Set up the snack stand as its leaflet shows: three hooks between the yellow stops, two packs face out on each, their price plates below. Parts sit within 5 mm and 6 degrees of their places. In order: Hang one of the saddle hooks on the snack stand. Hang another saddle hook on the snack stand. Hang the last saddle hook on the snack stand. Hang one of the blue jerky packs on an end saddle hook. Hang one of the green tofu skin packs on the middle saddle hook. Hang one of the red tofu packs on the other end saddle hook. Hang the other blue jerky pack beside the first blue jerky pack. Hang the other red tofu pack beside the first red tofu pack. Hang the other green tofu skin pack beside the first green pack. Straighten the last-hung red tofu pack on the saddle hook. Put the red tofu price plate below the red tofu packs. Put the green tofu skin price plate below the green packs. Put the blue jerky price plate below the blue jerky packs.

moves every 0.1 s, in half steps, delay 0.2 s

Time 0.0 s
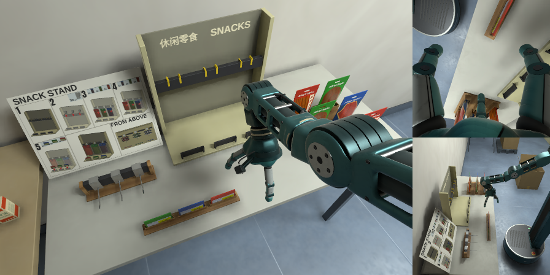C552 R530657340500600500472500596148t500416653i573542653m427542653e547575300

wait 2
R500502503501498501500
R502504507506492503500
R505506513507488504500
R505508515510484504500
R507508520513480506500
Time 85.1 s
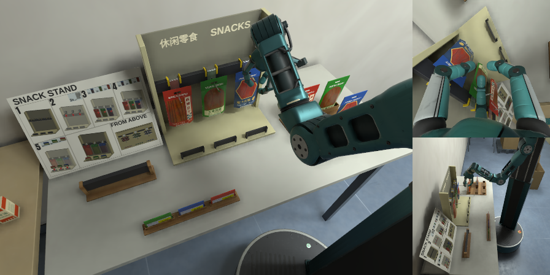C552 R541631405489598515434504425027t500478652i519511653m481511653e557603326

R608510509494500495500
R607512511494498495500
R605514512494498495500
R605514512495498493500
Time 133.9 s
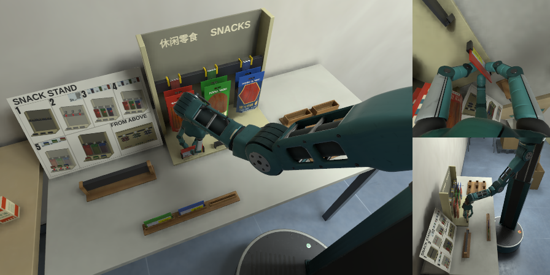C552 R479678377476597493439479423021t500482652i516509652m483510653e530608324

R500470497t500501500i499499500
R491468481
R481466458t500498500i502501500m498501500
R473472432t500495500i504502500m496502500
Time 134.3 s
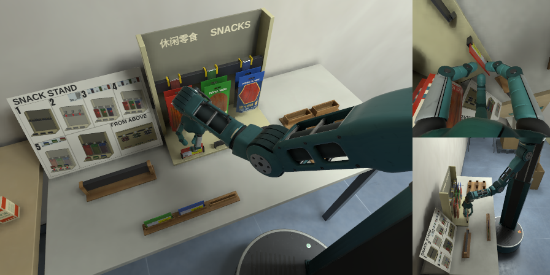C552 R478671376476597493439479423018t500483653i515509653m485509653e531609323

R468480411500498503500
R469492401
R471502398497498503500
R470506397496498504500
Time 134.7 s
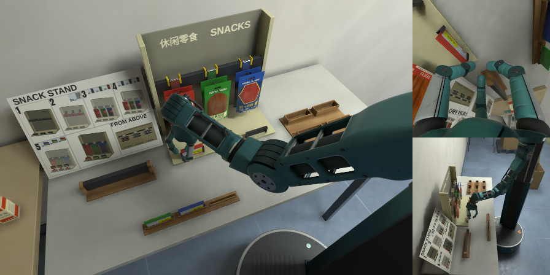C552 R471667358475597494440479423027t500478653i519511653m481511653e531613313

R468506398496500504500
R468506398496500504500
R467506400495498506500
R467508402495498506500
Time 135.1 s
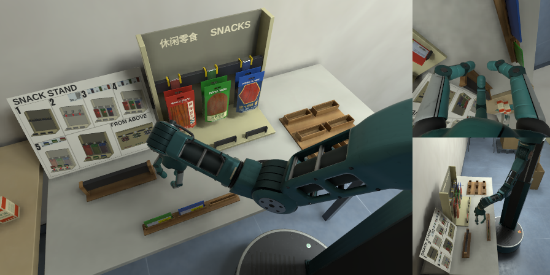C552 R464668336472596492441476423027t500478653i519511653m481511653e531615304

R469508409494498503500
R475510429494498503500
R484512453
R492508476
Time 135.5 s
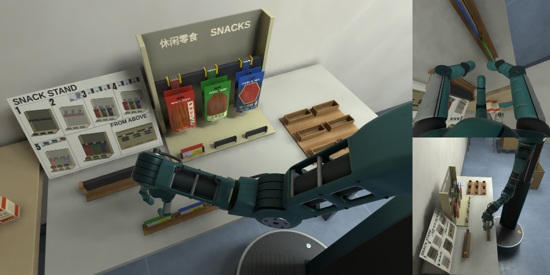C552 R457670317469594489443472423028t500478653i519511653m481511653e530615297

R495502493499500501500
hold
R501500501
hold
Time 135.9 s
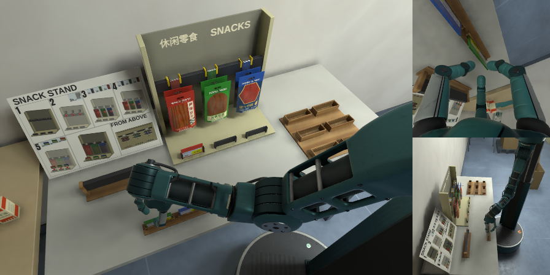C552 R456671314468594488443471423028t500478653i519511653m481511653e529615296

hold
R501518499t500503500i497498500m503498500
R504534498499500499500t500504499i495497498m505497498
R504538498t500513494i483490491m517490491
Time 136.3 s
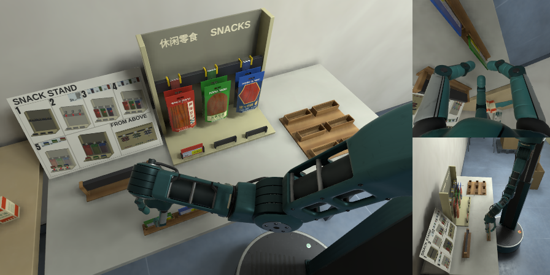C552 R456672314468594488443471423027t500478653i519511653m481511653e530616296

R501530501t500504500i496498500m504498500
R499518501t500502502i499500502m501500502
R500510500t500497501i501500501m499501501
Rt500514493i482490489m518490489
